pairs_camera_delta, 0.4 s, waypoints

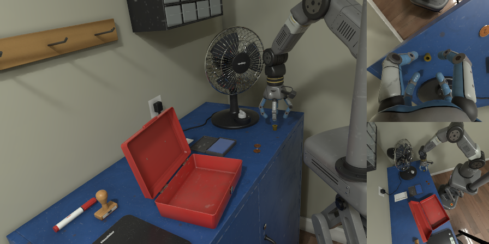R 354 -25 1096, 13 91 39, -93 -3 37, 55, tips 0 -34 123, 34 0 123, 0 34 123, -34 0 123. Camera 523, -13 -91 -40

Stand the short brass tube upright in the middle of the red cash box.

position x=+3 y=+19 z=+11 grip=-9 thumb thumb_x=+0 thumb_y=+5 thumb_z=+0 index index_x=-5 index_y=+0 index_z=+0 middle middle_x=+0 middle_y=-5 middle_z=+0 ring ring_x=+5 ring_y=+0 ring_z=+0
